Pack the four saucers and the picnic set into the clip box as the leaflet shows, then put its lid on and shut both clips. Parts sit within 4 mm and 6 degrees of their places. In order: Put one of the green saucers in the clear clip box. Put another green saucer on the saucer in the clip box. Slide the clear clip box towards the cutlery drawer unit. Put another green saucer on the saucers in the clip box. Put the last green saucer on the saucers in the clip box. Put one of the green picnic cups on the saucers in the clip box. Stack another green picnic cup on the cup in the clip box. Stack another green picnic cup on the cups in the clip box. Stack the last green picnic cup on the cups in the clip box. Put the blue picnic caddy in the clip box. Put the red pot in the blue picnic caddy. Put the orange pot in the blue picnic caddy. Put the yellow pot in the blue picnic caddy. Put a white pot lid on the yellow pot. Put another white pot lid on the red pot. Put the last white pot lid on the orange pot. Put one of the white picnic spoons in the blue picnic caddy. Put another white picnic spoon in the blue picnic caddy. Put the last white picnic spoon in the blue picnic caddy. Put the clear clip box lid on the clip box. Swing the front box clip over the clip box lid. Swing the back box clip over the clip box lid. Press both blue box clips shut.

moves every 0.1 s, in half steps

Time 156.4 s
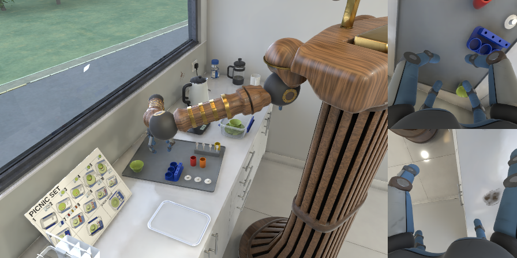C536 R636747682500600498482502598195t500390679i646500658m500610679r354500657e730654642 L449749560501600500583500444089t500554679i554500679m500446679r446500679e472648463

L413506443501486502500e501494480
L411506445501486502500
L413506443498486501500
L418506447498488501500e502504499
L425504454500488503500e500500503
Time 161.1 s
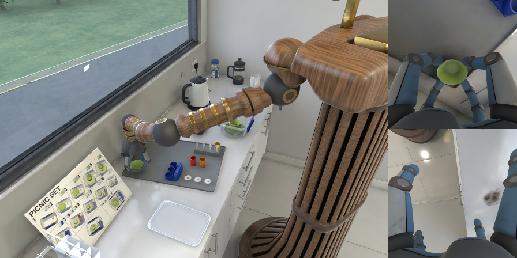C536 R636747682500600498482502598195t500390679i646500658m500610679r354500657e730654642 L418765541500600500591500459072t500546677i545501677m500455677r455500678e474655461

L503456500
L503438500
L510430505e491462492
L526418514500504500500e489454491
L545414527500508500500e492458491
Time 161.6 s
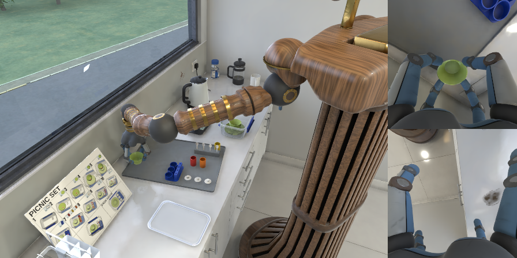C536 R636747682500600498482502598195t500390679i646500658m500610679r354500657e730654642 L420749543499600500591501458071t500546677i545501677m500455677r455500678e472646457

L564426537500510500500e491464502
L578446546499512498500e492472512
L587466551500514497500e491484524
L591478555500514497500e494496527
L593486557500514497500e494498535
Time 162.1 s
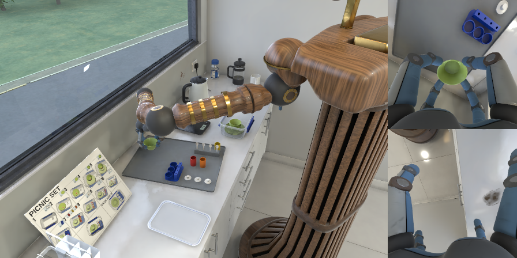C536 R636747683500600498482502598195t500390679i646500658m500610679r354500657e730654642 L441736555499600500585501448071t500546677i545501677m500455677r455500678e471639458

L594492556500514500500
L594494556500514500500
L596498557500514497500e495508552
L593498557500514497500e495506558
L591498555500514500500e496506559
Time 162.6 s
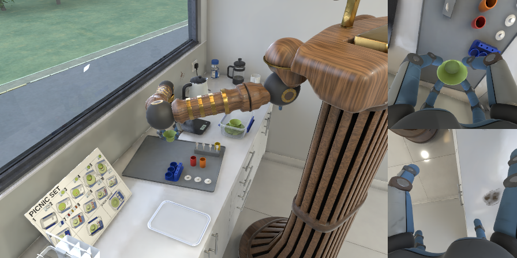C536 R636747683500600498482502598195t500390679i646500658m500610679r354500657e730654642 L466734571500600500577500437071t500546677i545501677m500455677r455500678e469640469

L593498554500514500500e499510562
L594498553502516499500e501512565
L594500553500516497500e504514571
L596500554500514497500e505510575
L594498556502514499500e508510576
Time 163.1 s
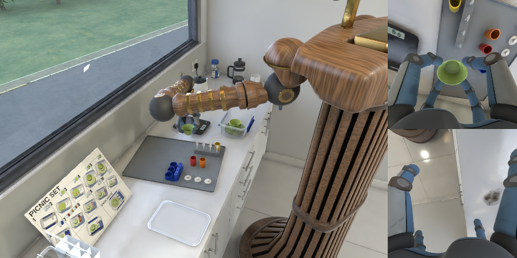C536 R636747683500600498482502598195t500390679i646500658m500610679r354500657e730654642 L492735587500600500568500427071t500546677i545501677m500455677r455500678e470642487

L594498553502514499500e512510580
L592498553500514500500
L590500554500514500500
L590500554502514499500e524512585
L590498554502514499500e528508587
